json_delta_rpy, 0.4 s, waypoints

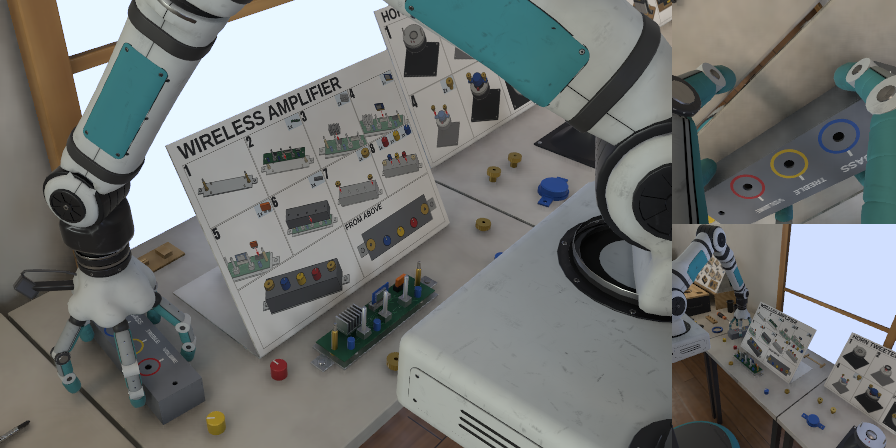R 558 250 834, 0 0 -100, -13 -99 0, 130, tips 0 -72 147, 70 -23 147, 43 59 147, -43 59 147, -70 -23 147. Base. Camera -80 549 1505, 55 -60 -58, -73 -68 0

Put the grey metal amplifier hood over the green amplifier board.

{"arm": {"position": {"x": -0.6, "y": -1.9, "z": -0.2}, "grip": 0.69, "thumb": {"thumb_x": 0.0, "thumb_y": 9.5, "thumb_z": 0.0}, "index": {"index_x": -12.5, "index_y": 4.0, "index_z": 0.0}, "middle": {"middle_x": -7.9, "middle_y": -10.4, "middle_z": 0.0}, "ring": {"ring_x": 5.4, "ring_y": -7.7, "ring_z": 0.0}, "little": {"little_x": 12.3, "little_y": 3.9, "little_z": 0.0}}}
